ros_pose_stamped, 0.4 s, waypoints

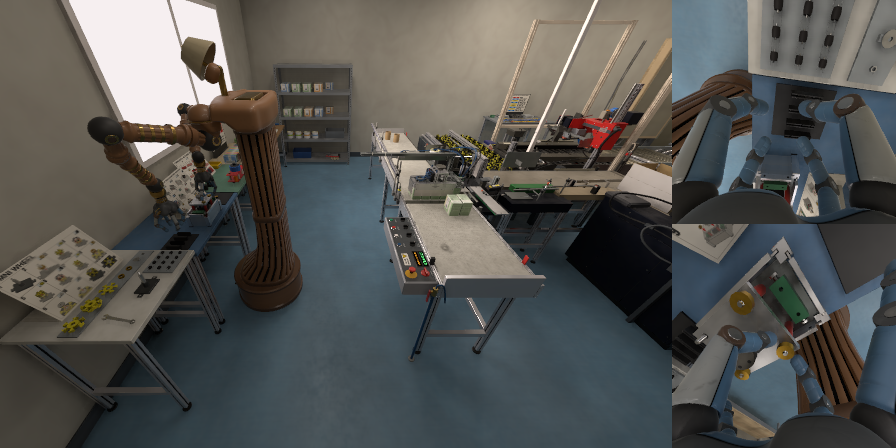R 359 -54 181, -1 12 -99, -99 -17 -1, 35, tips 0 -27 178, 146 0 158, 0 28 179, -146 0 158. L 387 387 196, 0 0 -100, 61 79 0, 66, tips 0 42 179, 43 0 179, 0 -43 179, -43 0 179. Base. Camera -602 1650 1101, -1 -82 -58, -100 1 0
right_pose: {position: {x: 0.3593, y: -0.0545, z: 0.1806}, orientation: {x: -0.764, y: 0.643, z: 0.043, w: 0.042}}
right_gripper: {position: 0.0354}
right_thumb: {thumb_x: 0.0000, thumb_y: -0.0274, thumb_z: 0.1783}
right_index: {index_x: 0.1457, index_y: 0.0003, index_z: 0.1577}
right_middle: {middle_x: 0.0003, middle_y: 0.0276, middle_z: 0.1787}
right_ring: {ring_x: -0.1455, ring_y: -0.0001, ring_z: 0.1576}
left_pose: {position: {x: 0.3872, y: 0.3873, z: 0.1959}, orientation: {x: 0.322, y: 0.947, z: 0.000, w: 0.000}}
left_gripper: {position: 0.0657}
left_thumb: {thumb_x: 0.0000, thumb_y: 0.0423, thumb_z: 0.1788}
left_index: {index_x: 0.0431, index_y: -0.0001, index_z: 0.1791}
left_middle: {middle_x: -0.0001, middle_y: -0.0430, middle_z: 0.1786}
left_ring: {ring_x: -0.0427, ring_y: -0.0001, ring_z: 0.1786}
base: {forward: 0.0000, left: 0.0000, turn_left: 0.000}

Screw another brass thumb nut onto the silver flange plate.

right_pose: {position: {x: 0.3593, y: -0.0536, z: 0.1804}, orientation: {x: -0.763, y: 0.644, z: 0.043, w: 0.042}}
right_gripper: {position: 0.0265}
right_thumb: {thumb_x: 0.0000, thumb_y: -0.0234, thumb_z: 0.1783}
right_index: {index_x: 0.1453, index_y: 0.0003, index_z: 0.1577}
right_middle: {middle_x: 0.0003, middle_y: 0.0226, middle_z: 0.1787}
right_ring: {ring_x: -0.1458, ring_y: -0.0001, ring_z: 0.1573}
left_pose: {position: {x: 0.3872, y: 0.3878, z: 0.1957}, orientation: {x: 0.322, y: 0.947, z: 0.000, w: 0.000}}
left_gripper: {position: 0.0655}
left_thumb: {thumb_x: 0.0000, thumb_y: 0.0424, thumb_z: 0.1788}
left_index: {index_x: 0.0428, index_y: -0.0001, index_z: 0.1790}
left_middle: {middle_x: -0.0002, middle_y: -0.0431, middle_z: 0.1788}
left_ring: {ring_x: -0.0434, ring_y: -0.0001, ring_z: 0.1788}
base: {forward: 0.0002, left: 0.0000, turn_left: 0.001}
